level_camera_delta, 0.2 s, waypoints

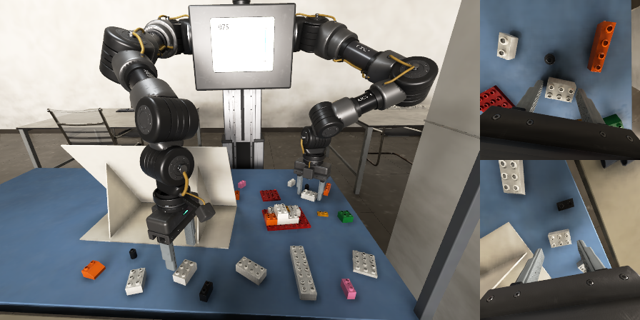R -135 365 372, 0 100 0, -35 0 -94, 62. L 236 417 684, 0 100 0, 81 0 -58, 62. Base. Camera 436, -1 38 92, 100 2 0

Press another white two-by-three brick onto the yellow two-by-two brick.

L500501499500500500460 B500500500
